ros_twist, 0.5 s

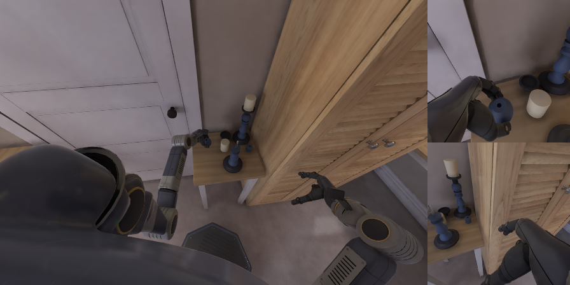R 381 -188 984, 9 49 -87, 98 -18 0, 96, tips 15 -12 123, 23 106 124, 6 106 125, -10 40 66, -22 39 60. L 540 258 835, 26 -42 -87, -85 -53 0, 45, tips 15 -16 124, 24 -76 125, 7 -76 125, -10 -42 56, -22 -41 51. Base. Camera 100 29 1496, 55 23 -80, 39 -92 0

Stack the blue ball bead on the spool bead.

right_twist: {linear: {x: 0.000, y: 0.000, z: 0.000}, angular: {x: 0.00, y: 0.00, z: 0.00}}
right_gripper: {position: 0.096}
right_thumb: {thumb_x: 0.000, thumb_y: 0.000, thumb_z: 0.000}
right_index: {index_x: 0.000, index_y: 0.000, index_z: 0.000}
right_middle: {middle_x: 0.000, middle_y: 0.000, middle_z: 0.000}
right_ring: {ring_x: 0.000, ring_y: 0.000, ring_z: 0.000}
right_little: {little_x: 0.000, little_y: 0.000, little_z: 0.000}
left_twist: {linear: {x: -0.023, y: -0.143, z: 0.192}, angular: {x: 0.00, y: 0.00, z: 0.00}}
left_gripper: {position: 0.030}
left_thumb: {thumb_x: 0.000, thumb_y: 0.000, thumb_z: 0.000}
left_index: {index_x: 0.000, index_y: 0.000, index_z: 0.000}
left_middle: {middle_x: 0.000, middle_y: 0.000, middle_z: 0.000}
left_ring: {ring_x: 0.000, ring_y: 0.000, ring_z: 0.000}
left_little: {little_x: 0.000, little_y: 0.000, little_z: 0.000}
cmd_vel: {linear: {x: 0.000, y: 0.000}, angular: {z: 0.000}}
